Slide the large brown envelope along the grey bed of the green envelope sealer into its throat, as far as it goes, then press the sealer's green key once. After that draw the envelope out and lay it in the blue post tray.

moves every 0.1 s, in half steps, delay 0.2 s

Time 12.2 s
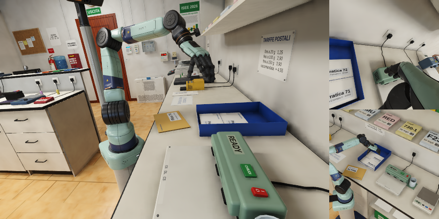C521 R533531406500600500560500420096t515488623i521606624m504606625r487607622l472604602e430485472

hold
R498506504
R498514511500502500500
R495530526500506500500
R494550545500510500500
R488570564500514500500
R486588578500518500500
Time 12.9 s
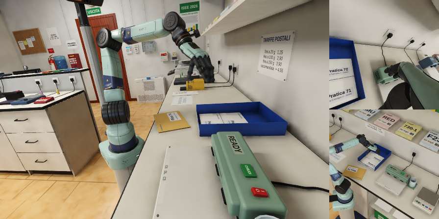C521 R533534408500600500559500419096t515488623i521606624m504606625r487607622l472604602e430487475

R484598588500520500500
R483604590500522500500
R483608590500522500500
R482610589500522500500
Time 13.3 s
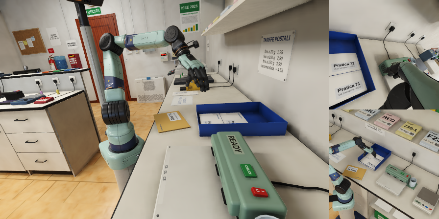C521 R531547420500600500551500414096t515488623i521606624m504606625r487607622l472604602e428494487

R484614582498522501500
R484616575496524505500e512572576
R489616561496524511500e528570569
R492610549495522514500
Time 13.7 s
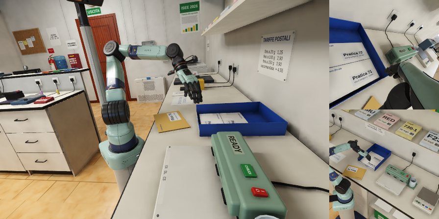C521 R529562433500600500542499409096t515488623i521606624m504606625r487607622l472604602e427501496

R495592534495520514500
R497570522497514512500
R500544513497510510500
hold
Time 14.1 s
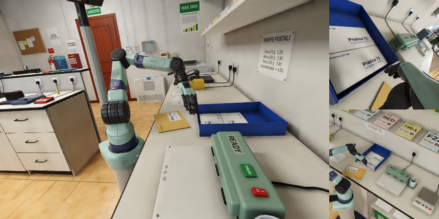C521 R527580441494600497531499405096t515488623i521606624m504606625r487607622l472604602e432512506

R500510503
hold
hold
hold
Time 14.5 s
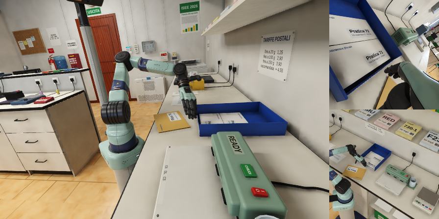C521 R527585443490599496526499404096t515488623i521606624m504606625r487607622l472604602e436515509

R500506500
R500514500
R497528500
R493538498
R481540495500504500500
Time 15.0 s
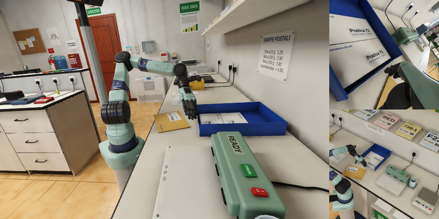C521 R527586443490599496526499404096t515488623i521606624m504606625r487607622l472604602e436515509

R466534488500508500500
R450522483500514500500
R435512477500520500500
R427504473500524500500
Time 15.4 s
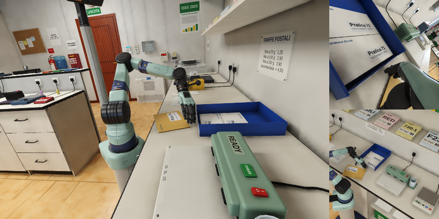C521 R524592442490599496525499403096t515488623i521606624m504606625r487607622l472604602e436517510

R425504474500524500500
R439504479500520500500
R454502485500516500500
R470502490t498502501
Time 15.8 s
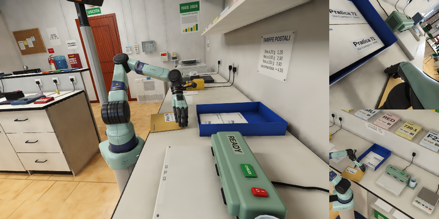C521 R514593439490599498514499401096t516487623i521606624m504606625r487607622l472604602e431518511

R484502495m499500500
hold
Rt498503501
hold
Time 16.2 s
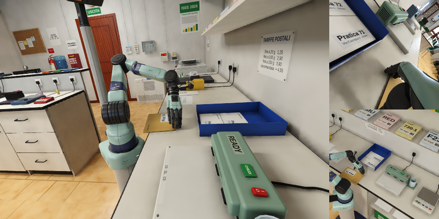C521 R508593437490599499507500400096t516486622i521606624m504606625r487607622l472604602e428518511

Rt497504501
hold
Rt497504501e498474481
Re496444458
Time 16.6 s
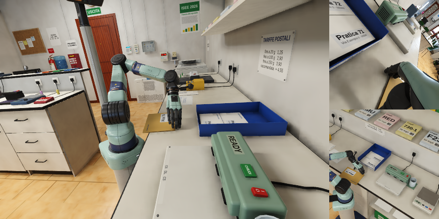C521 R508593437490599499507500400096t516486623i521606624m504606625r487607622l472604602e428518511

Rt498505501e496418435
Re498410421
Re502412416
Re504416412
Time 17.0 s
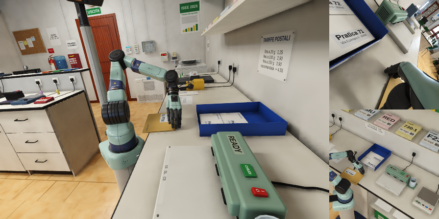C521 R508593437490599499507500400096t515487622i521606624m504606625r487607622l472604602e428512506

Re508422408
Rt499505502e511428406
Re516434405
Rt499506501e519438403
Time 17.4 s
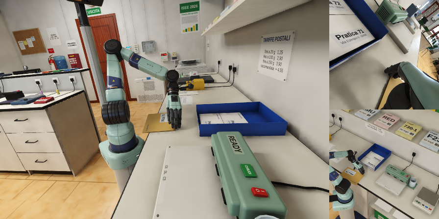C521 R508593437490599499507500400096t515487622i521606624m504606625r487607622l472604602e428498493

Re522444403
Re525450403
R500504500497500500500e527458407
Re528464411
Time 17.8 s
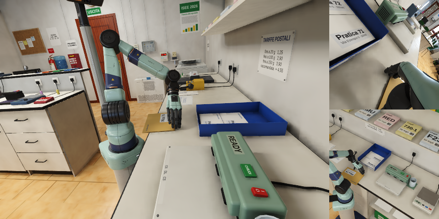C521 R508593437489599500507500400096t515487622i521606624m504606625r487607622l472604602e430488477

R499500498e524472422
R499490498t500504500e510480437
R497476502496496498500
R494460512498488497500t500502500
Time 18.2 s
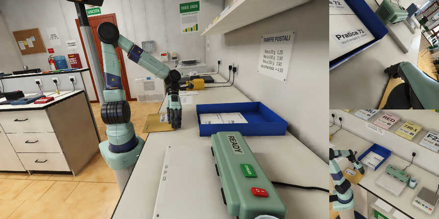C521 R508593437489599500506501400096t514489623i521606624m504606625r487607622l472604602e434481462

R488448527501478494500t501497501e482474350
R479448541502466493500e500480289
R473454553503456490500t500497500
R468462570503444488500
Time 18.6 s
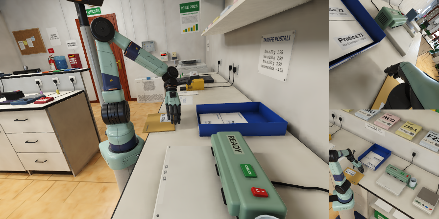C521 R507587439491600498513499401096t515490623i521606624m503606625r487607622l472604602e432478449

R460468583505432486500t500499500
R456476594504424489500
R453482596504420492500
R453486596502418496500e559530425
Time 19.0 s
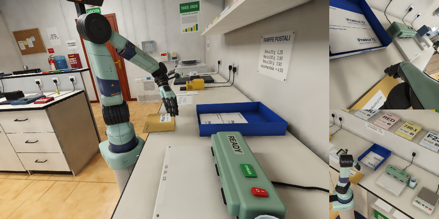C521 R502581450498600498542499409096t515488623i521606624m503606625r487607622l472604602e437478415

R454490595502418499500e564530439
R458494590501418502500
R462500582500418503500
R466510568495418504500
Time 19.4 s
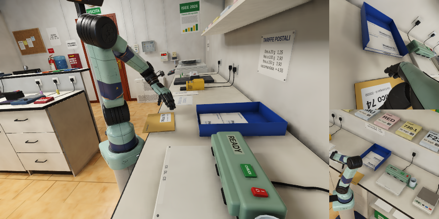C521 R495579465501600499577499436096t515488623i521606624m503606625r487607622l472604602e445483401

R472520556491418502500
R480528543488424501500
R484534532487432502500
R490530520490448503500
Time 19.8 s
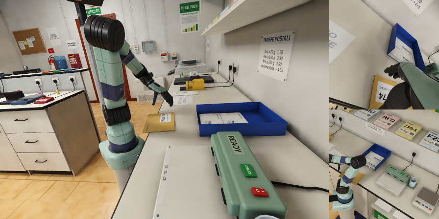C521 R490580475501600496597498476096t515488623i521606624m503606625r487607622l472604602e453486396

R494524512491462502500
R498514507
hold
R500502503500496500500
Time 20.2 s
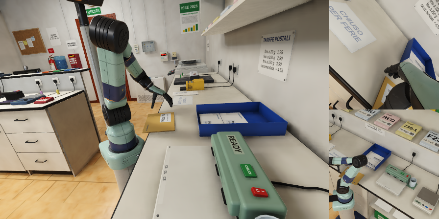C521 R488585479501599490600499505096t515488623i521606624m503606625r487607622l472604602e457487396

hold
hold
R500508500
R502516499500502500500
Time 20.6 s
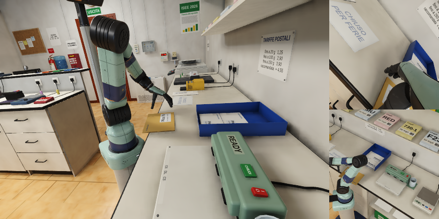C521 R488585479502599490600499507096t515488623i521606624m503606625r487607622l472604602e457487396

R503530498
R506540495500504500500
R510540483500506500500
R516534465500512500500
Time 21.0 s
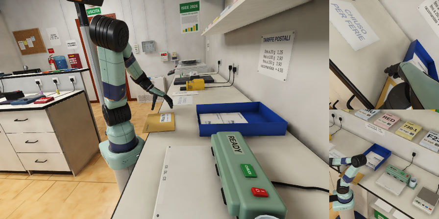C521 R488588479502599490600499506096t515488623i521606624m503606625r487607622l472604602e456486398

R523520445500518500500
R530510430500522500500
R533508417500526503500m499500501
R534508412500530503500
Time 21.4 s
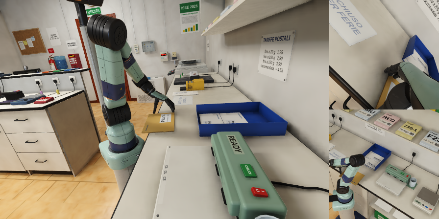C521 R491592474502599490600498500096t516488623i521606624m505606625r487607622l472604602e454485400

R533508407500532503500
R529508405500532503500
R525508403500532503500m498500501
R520508404500532503500t499501500
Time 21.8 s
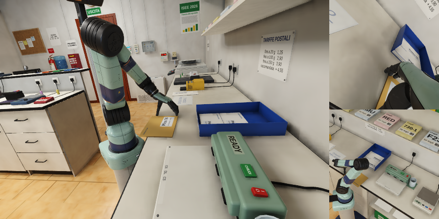C521 R497592460500599490599498484096t516487623i521606624m505607625r487607622l472604602e451490387

R517508404500532503500m497500501
R515508404500532503500t498501500
R509508403500530503500m497499501
R506508402500530503500m497499501
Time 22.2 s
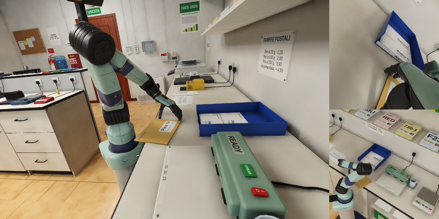C521 R500592447499599490595498470096t516488623i521606624m505607625r487607622l472604602e447494380

R500508404500530503500
R500508410500530503500
R496508425501526504500
R495508444501520504500m498498501
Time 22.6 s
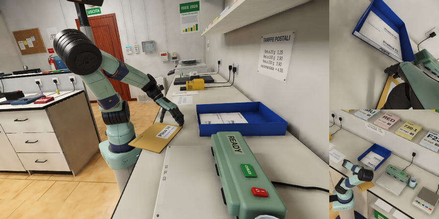C521 R501592433498599490590498456096t515488623i521606624m504607625r487607622l472604602e438499372

R495508464t500501500
hold
hold
Rt500502500
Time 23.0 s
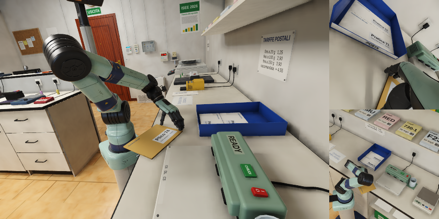C521 R501592425496599490585498448096t515488623i521606624m504607625r487607622l472604602e432502368

Rm498498502
Rt500503501
Rt500504501
R498508497502502503500t500505501
Rt500504501m498498501
hold
Rt500502500
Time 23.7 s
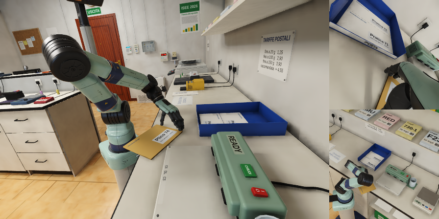C521 R501592424496599490585498447096t515490623i521606624m504607626r487607622l472604602e431503368

hold
Rm498498500
hold
hold
Rm498497501
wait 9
Rm499496502
hold
hold
Rm499496501
hold
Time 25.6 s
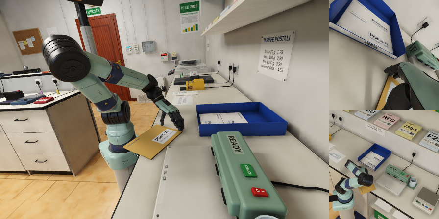C521 R501592424496599490585498447096t516490622i521606624m504607625r487607622l472604602e431503367

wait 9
Rm500496501
hold
hold
hold
hold
Rm499496501
hold
hold
hold
hold
hold
hold
hold
hold
Rm499495502
hold
hold
hold
hold
hold
Rm499495501
hold
hold
hold
hold
hold
hold
R496498498t499516503i500493501m500490500r500492500l500494503
R495484496502504503500t499520502i500488501m500487500r500488500l500491505
R488466487508512504500i500486501r500488500
R479450479515522506500t500511500i500489500m500488500r500488500l501494503
R463448465523534510500t500507500i500489500m500488500r500488500l501491503
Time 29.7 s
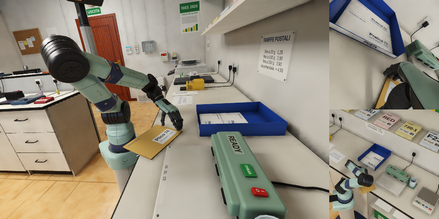C521 R500591424495599491584499446076t515504625i521595626m504596625r488597622l472597606e430503367

R452452453529546515500t500507500i500490500m500488500r500488500l501489502
R443460445535554519500t500508500i500489500m500488500r500488500l500487501
R440464440537560519500t500508500i500488500m500488500r500488500
R436468438539560518500t500509500i500489500m500489500r500489500l499491499
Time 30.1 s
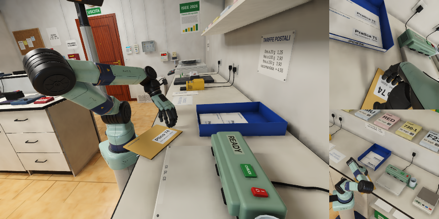C521 R495584419489599504573511432052t515515625i521581626m504582625r488582622l473584610e421510361

R432474436540562517500t500504500i500494500m500495500r500495500l500496500e387572490
R430480435542562516500t500503500i500497500m500496500r500497500l500496500
R428486434541562514500t501505499i500495499m500498499l500496500e369562526
R426490433541562514500t502518495i500489497m500494498e361544555
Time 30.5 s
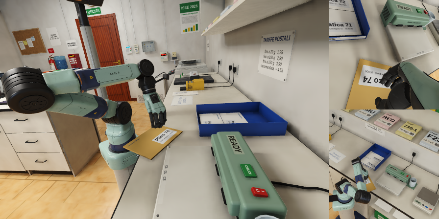C521 R485579410486594530545533417032t515523625i521570626m504570625r488570622l472575609e404521358

R425492434541560511500t500505499i500498499m500498500e356526582
R425496434542560509500t499496501i500504501m500501501e363522597
R423502435541560504500e371532598
R424510437543560500500e378530610
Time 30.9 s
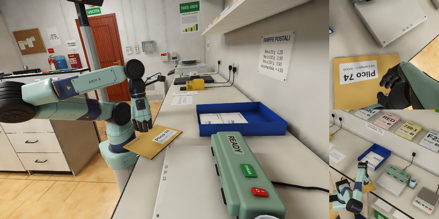C521 R473576401494584554514554417017t516533622i521563624m504566625r488569622l472571609e383530364

R423514438542562496500e387538613
R424520440541562491500
R426522443540562490500
R433526451539562485500
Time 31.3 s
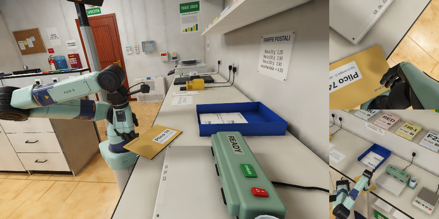C521 R462577392514569571489572432027t515526624i521568625m504568625r488569622l472571609e363534380

R440530458538560484500e432576592
R451536469534560479500e437582593
R460540477535560476500e445584597
R468544484532560473500e451584605
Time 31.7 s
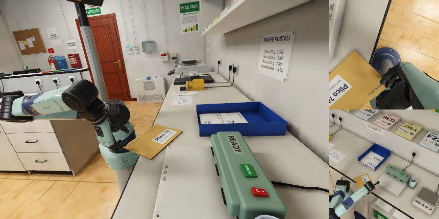C521 R453580384544551574476586455027t515526624i521568625m504568625r488569622l472571609e349545396

R473546488529560473500e459582609
R480550493525552476500e469576599
R484552495520542483500e479566581
R490548497512526489500
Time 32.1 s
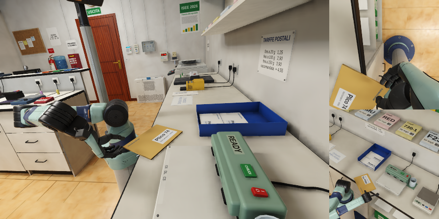C521 R449587381575528560479596481027t515526624i521568625m504568625r488569622l472571609e340561416

R494540499506514495500
R497526500
hold
hold
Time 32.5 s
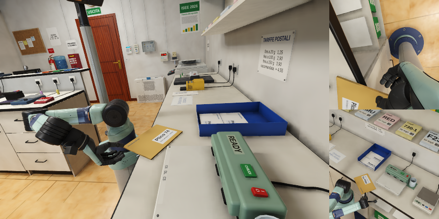C521 R448593380583521552483598489027t515526624i521568625m504568625r488569622l472571609e338567422

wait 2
R507502502502500496500
R513504508504500495500
R524506515506500491500
R533508520506500491500e502522489
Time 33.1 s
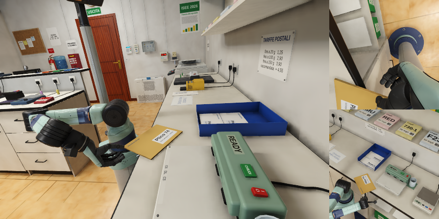C521 R448595380583521552482598489027t515526624i521568625m504568625r488569622l472571609e338568423

R537506525e502520486
R538504524504500495500
R535502523
R533502520
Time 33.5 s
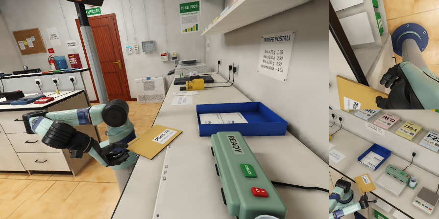C521 R452595383584515553487599492027t515526624i521568625m504568625r488569622l472571609e338571421

R526500518
R520500513
hold
hold
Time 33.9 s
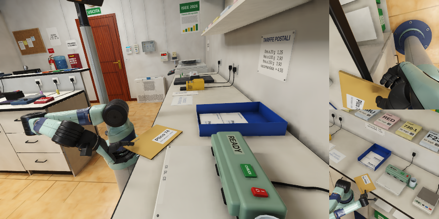C521 R458596386584514553488599493027t515526624i521568625m504568625r488569622l472571609e339570419

hold
hold
Rt500504500i500495500m500495500r500495500l500495500
hold
Rt500504500i500495500m500495500r500495500l500495500
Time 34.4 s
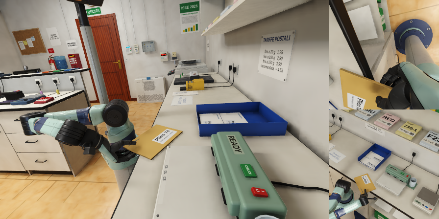C521 R459596387584514553488599493027t515526624i521568625m504568625r488569622l472571609e339570418

Rt500504500i500495500m500495500r500495500l500495500
Ri500495500m500495500r500495500l500495500
Rt500503500i500494500m500495500r500495500l500495500
Rt500504500i500494500m500495500r500494500l500495500
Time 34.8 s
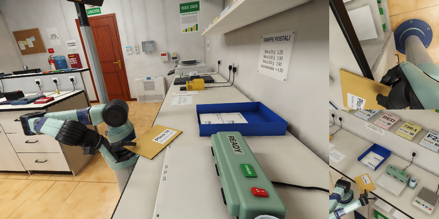C521 R459596387584514553488599493014t515531624i521561626m504561625r488562622l472564609e339570418

Rt500504500i500494500m500495500r500494500l500495500
Rt500504501i500496500m500494500r500494500l501495500
Rt500504500i500500499r500495500l501495500
Rt501507498i500494498m500498499r500498499l500493500
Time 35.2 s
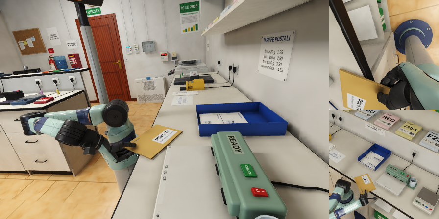C521 R459596387584514553488599493004t515535624i521555626m504555626r487555622l472557609e339570418

Rt502521491i499487495m500495496r501496498
Rt504534483i498481492m501492495r501494497l501498499
Rt505537480i498481491m501492495r501496498l502497499
Rt505537480i497480490m501491495
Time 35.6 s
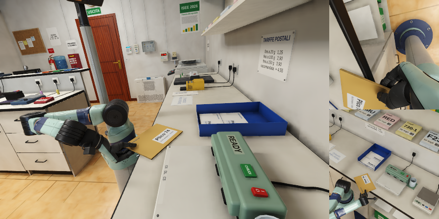C521 R459596387584514553488599492001t515536624i521552625m504552625r488552622l471552610e339570418

hold
hold
Rl502496498
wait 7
R500498500499500498500
R500494500497498492500
R500488500492498483500e497542522
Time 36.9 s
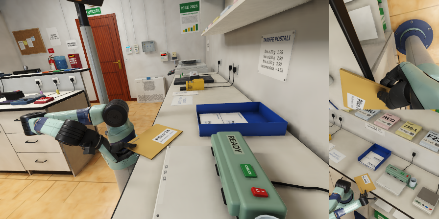C521 R459596387584514553489599492000t516537624i522552625m505552625r488552622l473552610e339570418

R498482501488498474500e498564537
R498474501483498465500e500584550
R497470502481498459500i497478490m500491496l502499500e505596556
R498466504479496456500e509596556
